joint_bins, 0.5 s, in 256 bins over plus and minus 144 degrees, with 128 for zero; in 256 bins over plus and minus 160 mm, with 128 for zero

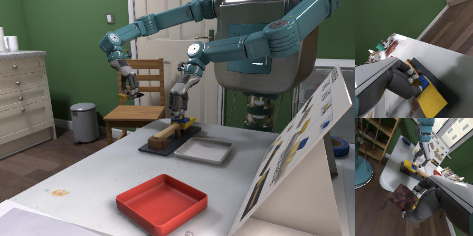R joints 71 58 -78 78 115 -62 -74, 504 -312 852, 0 0 -100, 17 98 0, 51, tips 14 13 124, 21 78 125, 4 79 125. L joints 74 2 -97 85 29 -85 98, 493 -50 814, 0 0 -100, -99 -13 0, 19, tips 16 -31 124, 21 -65 125, 4 -64 124. Torso joints 292. Base. Camera 1188 586 1098, -70 -65 -30, -68 73 -2

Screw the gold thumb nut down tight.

128 128 128 128 128 128 128 95 128 128 128 128 128 128 128 128 128 131 135 125 133 130 145 111 10 128 128 128 128 128 128 128 128 128 128 128 128 128
